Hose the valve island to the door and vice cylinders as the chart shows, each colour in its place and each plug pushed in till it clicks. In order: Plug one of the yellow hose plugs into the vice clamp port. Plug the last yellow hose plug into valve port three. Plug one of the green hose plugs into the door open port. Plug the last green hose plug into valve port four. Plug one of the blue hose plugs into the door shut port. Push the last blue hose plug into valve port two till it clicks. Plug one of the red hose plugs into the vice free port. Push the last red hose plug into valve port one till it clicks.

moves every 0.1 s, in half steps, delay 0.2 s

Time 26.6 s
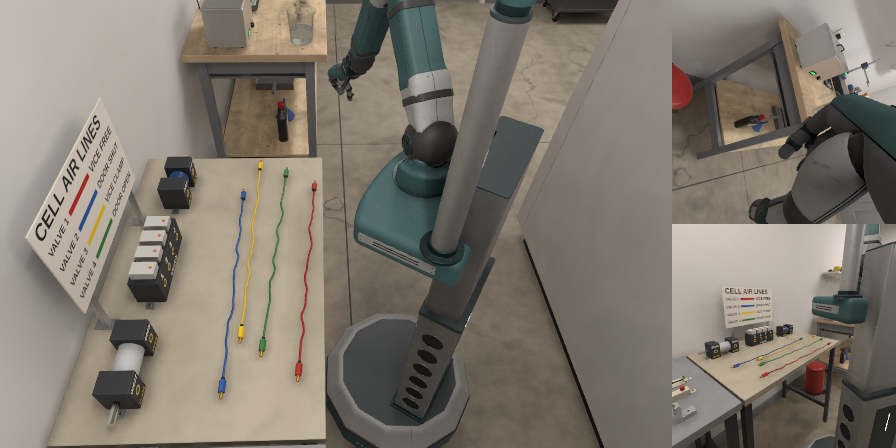C549 R500716575521594527433493573030t515516625i515578625m506543574e528593497

R403538461512466492500
R403538461511466491500
R403540461511466491500
R403542461512466492500
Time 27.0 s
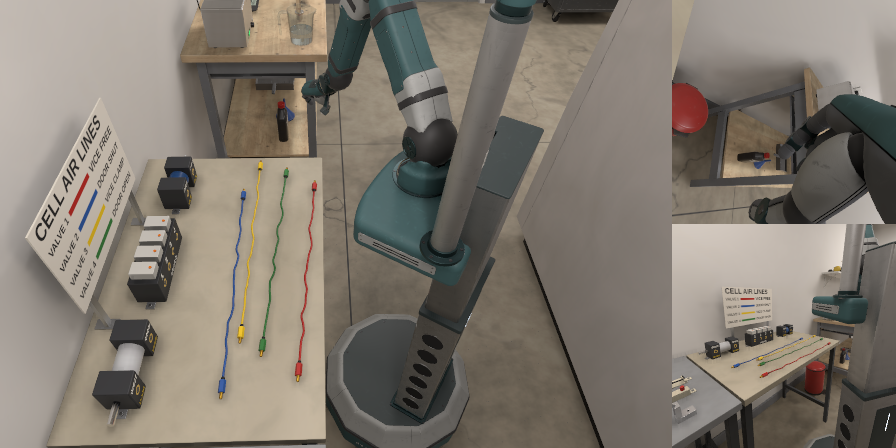C549 R480724568519590540416494553030t515516625i515578625m506543574e517599499

R403542461512468492500
R405542463514468494500
R406546461514468494500
R407548462514470494500
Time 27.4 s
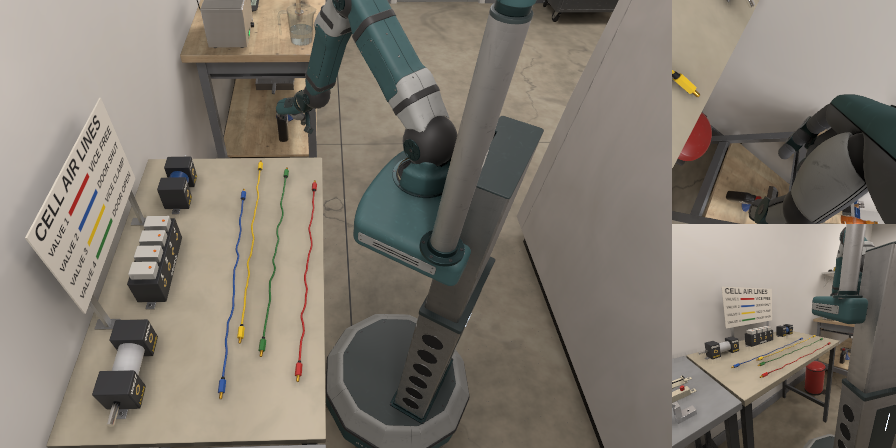C549 R460732560513585551405497530030t515516625i515578625m506543574e504607499

R409552464512472495500
R416556465512474495500
R441550473508482497500
R467538483504490498500
